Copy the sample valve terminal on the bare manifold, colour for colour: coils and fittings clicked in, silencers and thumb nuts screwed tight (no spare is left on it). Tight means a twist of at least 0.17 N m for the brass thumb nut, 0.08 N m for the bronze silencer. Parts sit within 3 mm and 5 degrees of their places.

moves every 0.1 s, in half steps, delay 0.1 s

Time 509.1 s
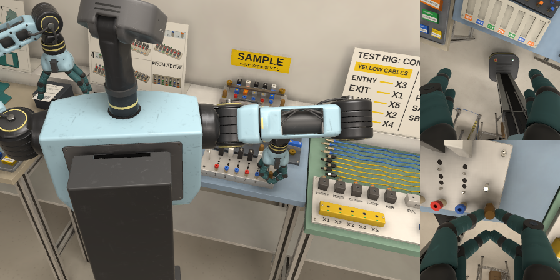C541 R559738474500600500598500483011t518486630i519514630m481506627r481495628e583633421 L399665486501600500599499511112t519566631i519434631m481434631r481566631e338633445

R481498509502638502500t500508497i500485494m500493496r500507496e502518502
R486498507500600502500t500503499i500495498m500498499r500502499e502514502
R494498502500546500500t500499500i500501500m500501500r500499500
R504498494500470500500t500497500i500503500m500503500r500497500
R511498489500410498500t500497500i500503500m500503500r500497500
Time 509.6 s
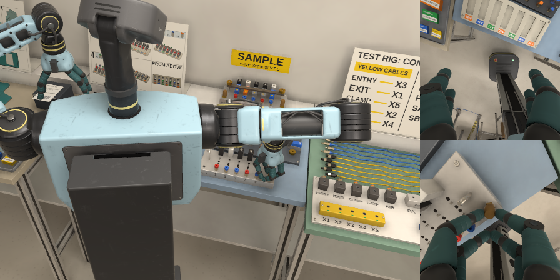C541 R556738476500600501561501421014t519485630i519515631m481507628r481493628e583636422 L399665486501600500599499511112t519566631i519434631m481434631r481566631e338633445

R517498487500372500500
R519498491500358500500
R522498495500354500500i500502500m500506501r500494501e498492496
R522500499500354500500m500508502r500492502e500496494
R522500505500354500500t500499501m500508503r500492503
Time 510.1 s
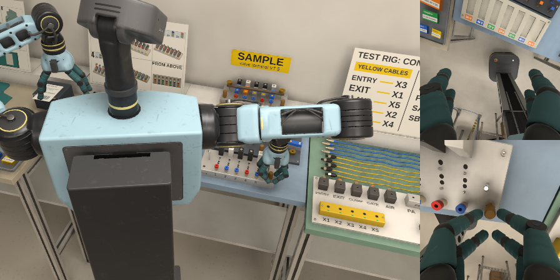C541 R560738474500600500600500504020t519482630i519518631m481512628r481488628e583633421 L399665486501600500599499511112t519566631i519434631m481434631r481566631e338633445

R521500509500354500500r500494502
R517500513500354498500t500499501m500503502
R513500515502360500500t500505500i500496500m500497501r500503501
R509498511502400500500t500505500
R502498504500454500500
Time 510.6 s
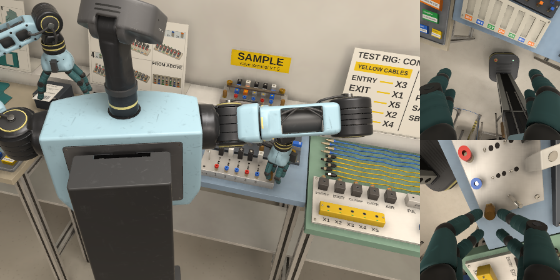C541 R564738477500600500545500590018t519483631i519517631m481517631r481483631e583632422 L399665486501600500599499511112t519566631i519434631m481434631r481566631e338633445

R496498494500530500500t500502499i500497499m500496499r500504499
R491498485500592500500t500506497i500491497m500491496r500509496e499502490
R487498481500630500500t500509496i500487495m500487494r500512494e499502488
R483498483500642500500t500508497i500488496m500490496r500509496e499506490
R479498487500646500500m500494498r500506498
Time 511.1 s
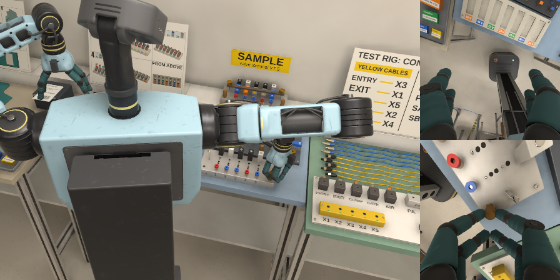C541 R563738475500600500577500564012t519486630i519515630m481507628r481493628e583632421 L399665486501600500599499511112t519566631i519434631m481434631r481566631e338633445

R477498491500646500500
R476498495500646500500
R476498499502646500500t500507498i500490496m500497499r500503499
R476498505502646500500i500491497m500498499r500502499
R481500509502640500500t500505498i500493497r500501499e502520508
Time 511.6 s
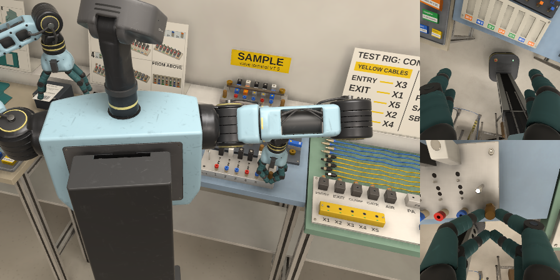C541 R558738475500600500592500462012t518486630i519514631m481506628r481493628e583634421 L399665486501600500599499511112t519566631i519434631m481434631r481566631e338633445

R486498507500600502500t500502500i500498500m500499500r500501500
R492498502500546502500t500499500i500501500m500501500r500499500
R502498494500470500500t500497500i500503500m500503500r500497500
R509498487500410500500t500496500i500504500m500504500r500496500
R515498487500372500500
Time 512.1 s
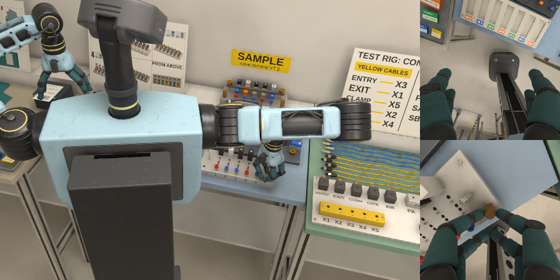C541 R556738476500600501570501428017t518484631i519517631m481508628r481491628e583636422 L399665486501600500599499511112t519566631i519434631m481434631r481566631e338633445

R519498489500358500500t500499500i500501500m500506501r500495501
R524498495500354498500t500499500m500507502r500494502e498492496
R524498499500354498500i500501500m500507502r500493502e500494494
R522498505500354500500m500505502
R521498509500354500500m500504501r500496501
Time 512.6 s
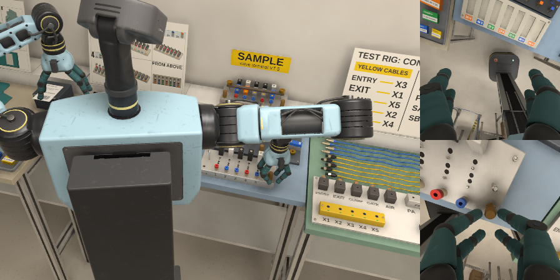C541 R561738474500600500597500525022t518481631i519519631m481516630r481484630e583633420 L399665486501600500599499511112t519566631i519434631m481434631r481566631e338633445

R517500513500352500500
R513498513500360500500t500505500i500495500m500496500r500504500
R509498511500400500500r500504500
R502498504500456500500i500495500
R496498494502530500500t500505498i500492497m500492497r500507497e500504494
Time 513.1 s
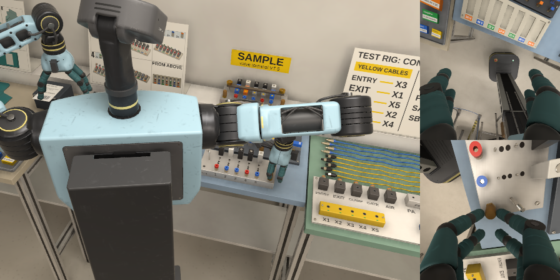C541 R564738477500600500535500594016t518485631i519516631m481515631r481485631e583632422 L399665486501600500599499511112t519566631i519434631m481434631r481566631e338633445

R491500485500590500500t500509496i500485493m500486494r500514494
R485500481500628500500t500510495i500483492m500485493r500515493
R481498483500642500500t500510496m500489496r500511496
R479498487500646500500i500484494m500494498r500507498
R477498491500646500500i500485494e502510494
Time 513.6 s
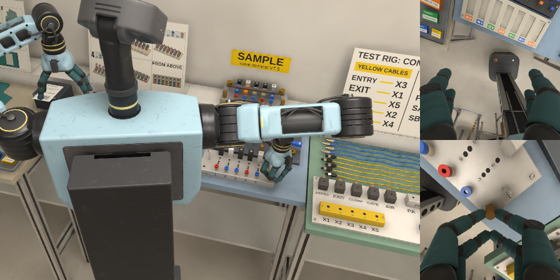C541 R562738475500600500588500547012t518487630i519514630m481506627r481494627e583632421 L399665486501600500599499511112t519566631i519434631m481434631r481566631e338633445

R476498497500648500500t500509497r500506497
R476498501502646500500t500508497i500487495m500495498r500505498
R478500505502646500500t500507498i500488496m500497499r500503499
R481500509502638502500t500505498i500492497m500498499r500502499
R486500507500600502500t500502499i500497499m500499499r500501499
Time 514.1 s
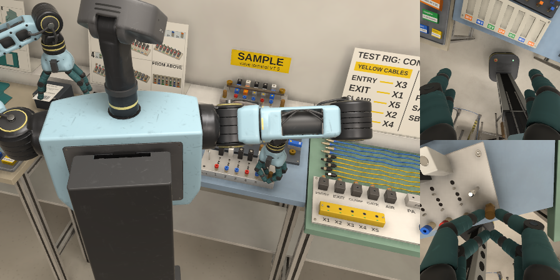C541 R557738475500600501582500443012t518486630i519514630m481506628r481494628e583634421 L399665486501600500599499511112t519566631i519434631m481434631r481566631e338633445

R492500502500546500500t500499500i500501500m500501500r500499500
R502500492500470500500t500497500i500503500m500503500r500497500
R511500485500410500500t500496500i500504500m500504500r500496500e499492488
R517498485500372500500m500503500r500497500e497490488
R519498491500358500500t500499500i500501500m500503500r500497500e498492494
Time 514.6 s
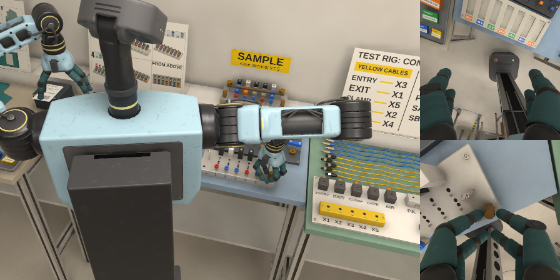C541 R557738475500600501582501443019t518482630i519518631m481510628r481490628e583635422 L399665486501600500599499511112t519566631i519434631m481434631r481566631e338633445

R522498495500354498500m500506501r500494501e498490498
R522500501500354500500t500499500i500501500m500507502r500493502e500492498
R522500503500354500500m500507502r500494502
R520500507500354500500t500499501r500495502
R519498511500354498500m500503501
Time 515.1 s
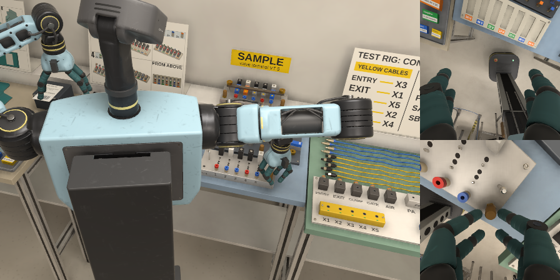C541 R562738474500600500589500546022t518481630i519519631m481517630r481483630e583633421 L399665486501600500599499511112t519566631i519434631m481434631r481566631e338633445

R515498515500362498500
R509498511500402500500
R502498506500448500500
R500498500
hold
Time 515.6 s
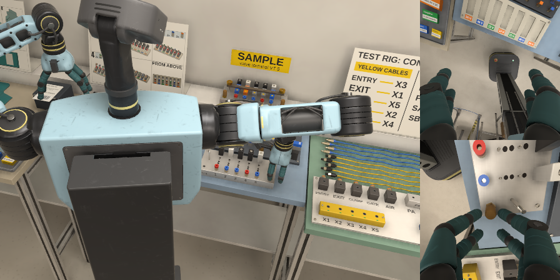C541 R565738477500600500533500595023t518481631i519519631m481519631r481481631e583632423 L399665486501600500599499511112t519566631i519434631m481434631r481566631e338633445

hold
hold
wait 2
R498498500t500506499i500496500m500496500r500504500
hold
Rt500505500i500496500r500504500
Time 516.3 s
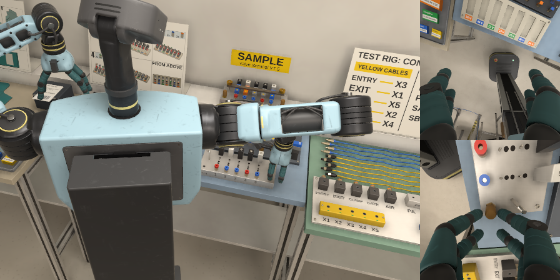C541 R565738477500600500532500595019t518484631i519518631m481518631r481482631e583632423 L399665486501600500599499511112t519566631i519434631m481434631r481566631e338633445

Rt500504500i500496500m500496500r500504500
R500498498t500499500i500501500m500496500r500504500
Ri500501500m500496500r500504500
Rm500496500r500504500
Rm500496500r500504500
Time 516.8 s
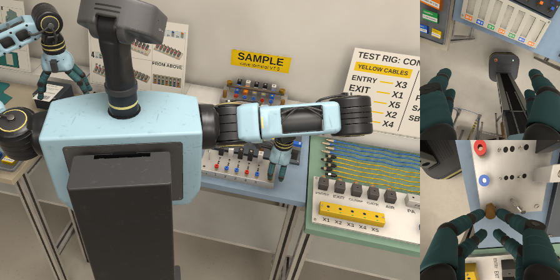C541 R565738477500600500532500595017t518485631i519517631m481512631r481488631e583632423 L399665486501600500599499511112t519566631i519434631m481434631r481566631e338633445

Rm500496500r500504500
Rm500496500r500504500
R498498498500506500500m500496500r500504500
R496498492500540500500i500499500m500498500r500502500
R491498489500580500500t500510496i500484494m500486493r500514493e501502488
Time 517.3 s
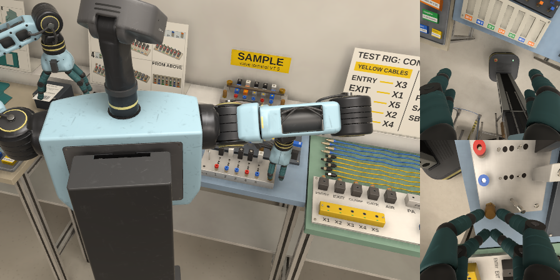C541 R565738477500600500534500594017t518484631i519517631m481507631r481493631e583632423 L399665486501600500599499511112t519566631i519434631m481434631r481566631e338633445

R487500485500608500500t500520491i500470485m500473483r500527483
R485500485502620502500t501526486i500463476m500465473r500535473
R483500487502622502500
R481500491500622500500
R480498495500622500500
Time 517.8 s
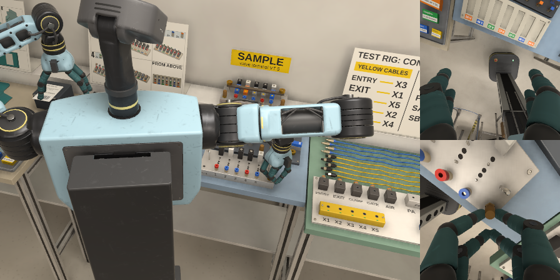C541 R562738474500600500592500540010t519487630i519513630m481505630r481495630e583632421 L399665486501600500599499511112t519566631i519434631m481434631r481566631e338633445

R478498497500622500500t500524487
R480498501500622502500e502512498
R480498505500620502500e502514502
R484498507500608500500e502514504
R488498505500592500500e500512508
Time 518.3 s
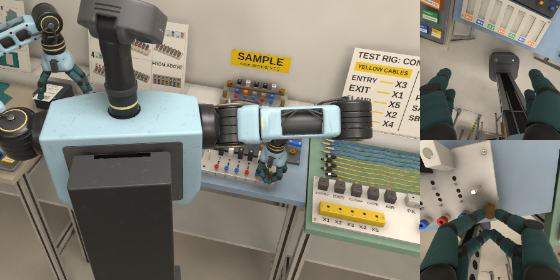C541 R557738475499600500588501453010t519487630i519513630m481505630r481495630e583634421 L399665486501600500599499511112t519566631i519434631m481434631r481566631e338633445

R490500505500574500500e502512502
R492500504502558500500e500508506
R496498502502536500500
R498498500500518500500
hold
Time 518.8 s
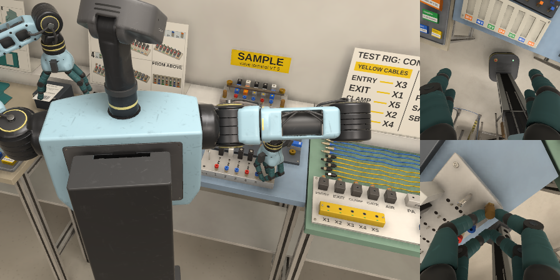C541 R556738477500600501558501418010t518487630i519513630m481505630r481495630e583636422 L399665486501600500599499511112t519566631i519434631m481434631r481566631e338633445

hold
hold
Rt500513495i500480491m500481489r500519489
R500498496502496500500t500501500i500501500m500499500r500501500
R500498496500492500500t500498500i500502500m500502500r500498500
R502496496500488500500t500496500i500504500m500504500r500496500
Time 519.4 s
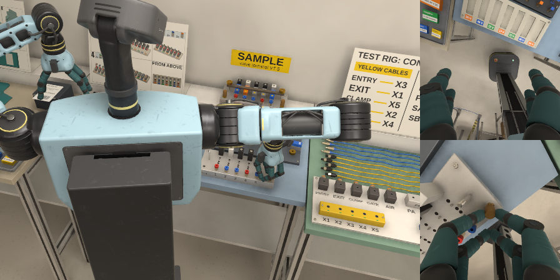C541 R555738477500600501558501418013t518486630i519515631m481506631r481494631e583636422 L399665486501600500599499511112t519566631i519434631m481434631r481566631e338633445

R500488498500490500500t501493500i500507500m500512500r500488500
R500476498t501491500i500507500m500512500r500488500
R498456502500494500500t501496500i500502500r500490500
R498438508500490500500t500500501m500506500
R500426534500474500500i500499500
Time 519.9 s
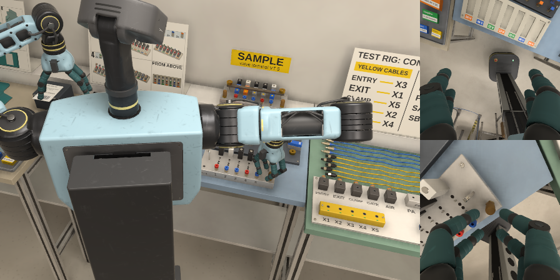C541 R556733477500600500563501422028t519478630i519521631m481518631r481481631e583634420 L399665486501600500599499511112t519566631i519434631m481434631r481566631e338633445

R500426562500454500500
R502446594500432500500
R503470616500416500500r500499500
R504492632500408500500
R504508632500408500500
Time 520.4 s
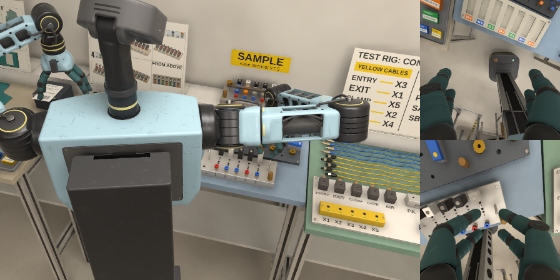C541 R556721494500600500589500455025t518479631i519521631m481521631r481480631e584637425 L399665486501600500599499511112t519566631i519434631m481434631r481566631e338633445

R503536612502422500500
R501564584502440500500
R499578548504464498500
R497578522
R498562504
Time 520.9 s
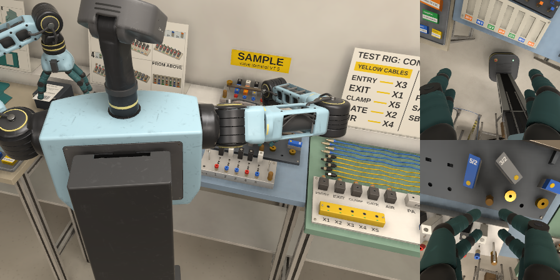C541 R557732514499600499600501501025t518479631i519521631m481521631r481479631e581650445 L399665486501600500599499511112t519566631i519434631m481434631r481566631e338633445

R500542500
R500522498
hold
hold
R498500498500500500500
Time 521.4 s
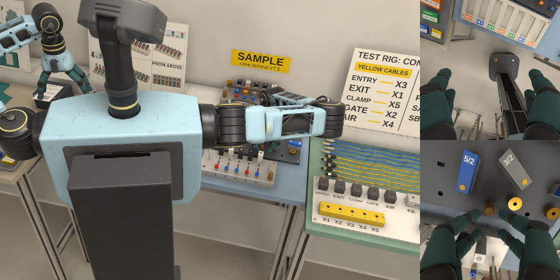C541 R557739514500600500600500502025t518479631i519521631m481521631r481479631e580653447 L399665486501600500599499511112t519566631i519434631m481434631r481566631e338633445

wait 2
R498508498
R498516498
R498518496
R498512496
hold
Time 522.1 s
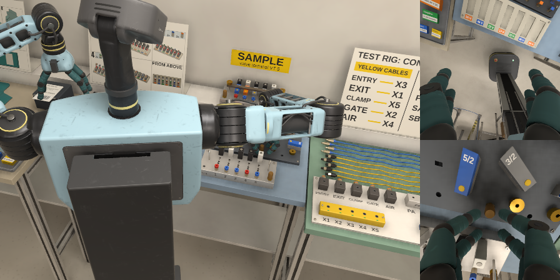C541 R557742514500600500600500502025t518479631i519521631m481521631r481479631e579654448 L399665486501600500599499511112t519566631i519434631m481434631r481566631e338633445

R500502498
hold
Rt500506499i500491500m500491500r500504500
R498500498
Rt500505500i500496500m500496500r500504500
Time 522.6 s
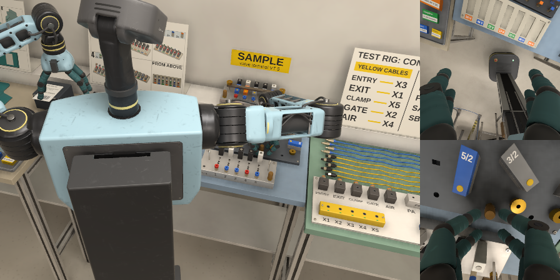C541 R557743514500600500600500502023t518480631i519519631m481519631r481480631e579655448 L399665486501600500599499511112t519566631i519434631m481434631r481566631e338633445

Rt500504500i500499500m500496500r500504500
Rt500499500i500501500r500504500
Rr500504500
Rt500502500i500498500r500501500
Rt500506499i500492498m500495498r500505498
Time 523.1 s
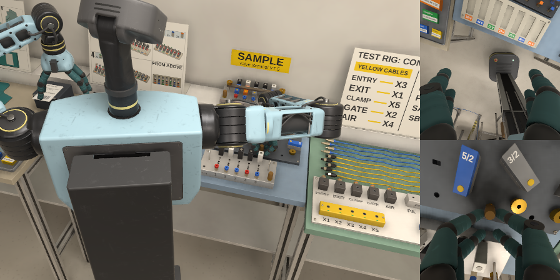C541 R557743514500600500600500502016t518484631i519516631m481512631r481486631e579655448 L399665486501600500599499511112t519566631i519434631m481434631r481566631e338633445

Rt500507498i500491497m500493497r500506497
Rt500507498i500491497
Ri500491497r500504499
hold
R500494498
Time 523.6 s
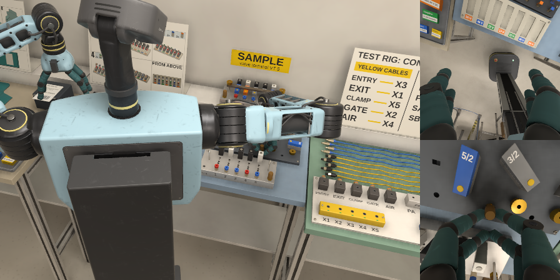C541 R557743514500600500600500502013t518486631i519515631m481506628r481491628e579655448 L399665486501600500599499511112t519566631i519434631m481434631r481566631e338633445

R500486498
R500470498
R498452496
R489434491500496500500
R473418484500492500500
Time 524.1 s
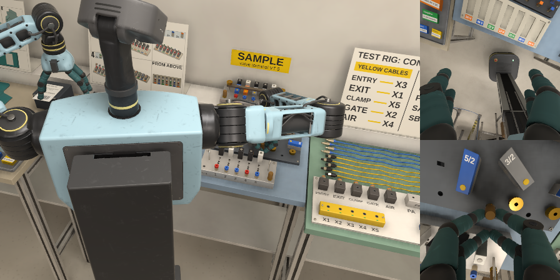C541 R557739514500600500600500502013t518486631i519515631m481506628r481492629e580653447 L399665486501600500599499511112t519566631i519434631m481434631r481566631e338633445

R448420471500486500500
R421436457498478500500
R401458448498472500500
R388478443498468500500
R382490441498468502500
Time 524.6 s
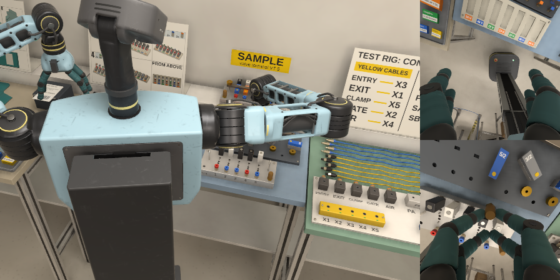C541 R545724508500600501599500514013t518486631i519515631m481506628r481492629e582648443 L399665486501600500599499511112t519566631i519434631m481434631r481566631e338633445

R378498439498468502500e492514531
R378498439498468502500e484522541
R378498441500466500500
R384506445500468500500
R397522450500472502500
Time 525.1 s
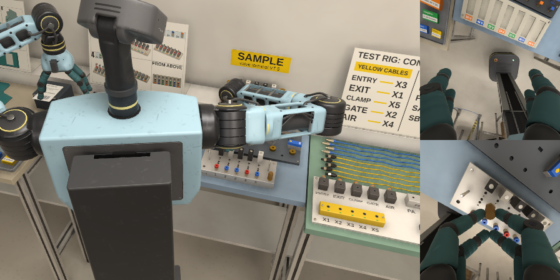C541 R520723495500600500593500538013t518486631i519515631m481506628r481492629e579652450 L399665486501600500599499511112t519566631i519434631m481434631r481566631e338633445

R424540465498480502500
R457556479498488502500
R483558491
R498544496
R502526498
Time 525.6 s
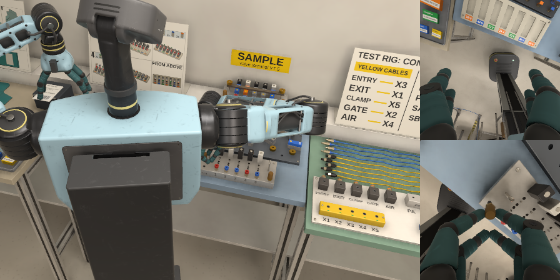C541 R505732489500600499586500550013t518486631i519515631m481506628r481492629e573661458 L398666486501600500599499511112t519566631i519434631m481434631r481566631e338633445

hold
hold
R500500498502500500500
hold
hold
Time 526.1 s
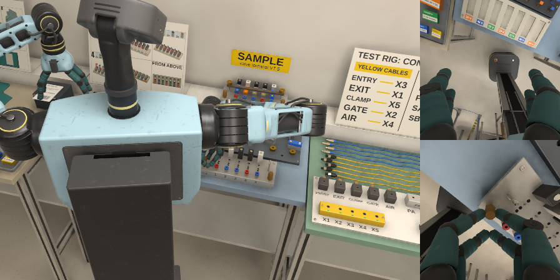C541 R505735489500600500586501550013t518486631i519515631m481506628r481492629e573662458 L398665486501600500599499511112t519566631i519434631m481434631r481566631e338633445

hold
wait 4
R500502498
R498504498
R498506498
hold
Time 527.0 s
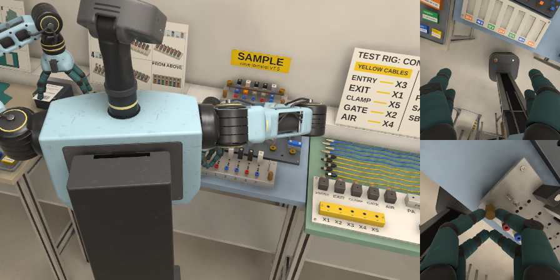C541 R505736489500600500586500550013t518486631i519515631m481506628r481492629e573662458 L398665486501600500599499511112t519566631i519434631m481434631r481566631e338633445

R500506498
R500506496
R500506496
hold
hold
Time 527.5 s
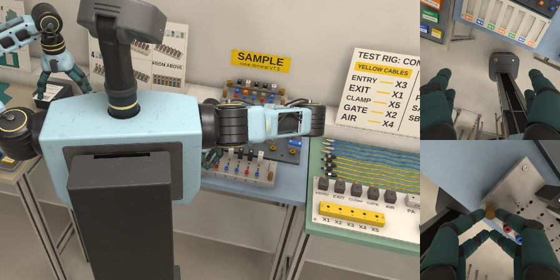C541 R504737488500600500586500550013t518486631i519515631m481506628r481492629e573663458 L398665486501600500599499511112t519566631i519434631m481434631r481566631e338633445

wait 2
R498500500
R498502500500502500500
R498502498500508500500
R496502498500518500500
R494502496500532500500
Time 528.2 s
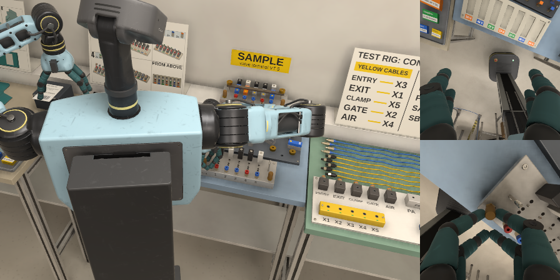C541 R504737488500600500588500548013t518486631i519515631m481506628r481492629e572663458 L399665486501600500599499511112t519566631i519434631m481434631r481566631e338633445

R492502496500550500500
R486502497500578500500
R482500497500606500500
R478500499500624500500e487516513
R478500501500632500500
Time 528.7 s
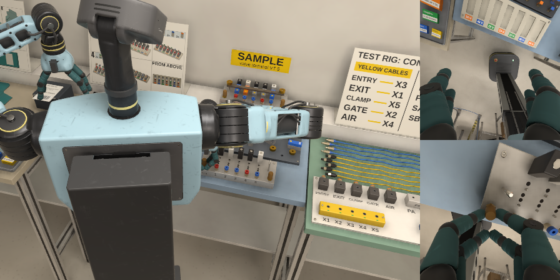C541 R502737488500600500600500498012t518487631i519515631m481506628r481492629e571665459 L399665486501600500599499511112t519566631i519434631m481434631r481566631e338633445

R480500505500634500500
R483500509500634500500
R485500513500634502500
R489502517500634500500
R493502518500634500500
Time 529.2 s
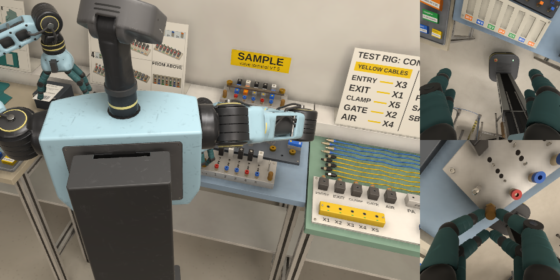C541 R498738491500600500552500414012t518487631i519515631m481506628r481492629e568669461 L398665486501600500599499511112t519566631i519434631m481434631r481566631e338633445

R497502518500626500500
R499502512502588500500
R498502504502546500500
R500498500
R500494498
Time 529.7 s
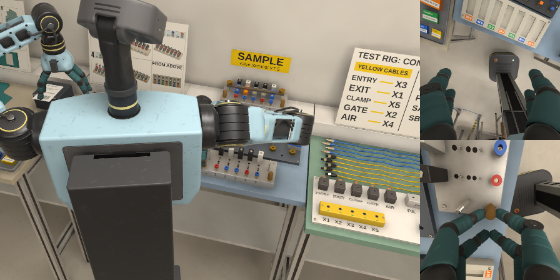C541 R498738494500600501485501401012t518487631i519515631m481506628r481492629e566673461 L399665486501600500599499511112t519566631i519434631m481434631r481566631e338633445

hold
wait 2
R500496498500502500500t500503499i500495498m500499500r500501500
R500496498500494500500t500501500i500500499m500501500r500501500
R499496490500454500500t500498500i500502500m500502500r500498500
R501498482500406500500t500496500i500504500m500504500r500495500
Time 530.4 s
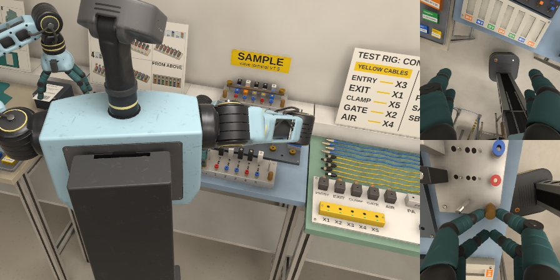C541 R498737494500600501485501401014t518486631i519516631m481506629r481492629e567673461 L399665486501600500599499511112t519566631i519434631m481434631r481566631e338633445

R505498478500372500500t500494500i500505500m500508501r500492501e510476503
R509500477500358500500t500496500i500503500m500509502r500492502
R515498481500354500500i500501500m500508502r500494502
R517498483500354500500m500506502r500496501
R521498487500354500500m500504501
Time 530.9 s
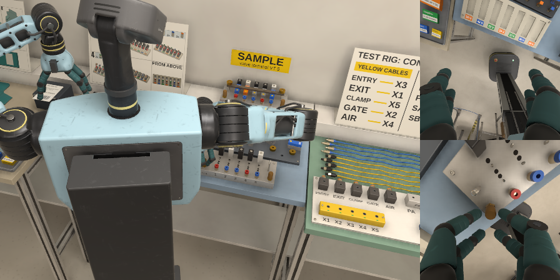C541 R499737490500600501566501425024t518480632i519520631m481515630r481484631e569669461 L398665486501600500599499511112t519566631i519434631m481434631r481566631e338633445

R521500489500354500500r500498500
R524500495500354500500
R522500499500362500500t500506500i500494500m500495500r500504500
R516500501500402500500t500507498i500489497m500490497r500510497
R506500500500456500500t500505500i500495500m500496500r500504500
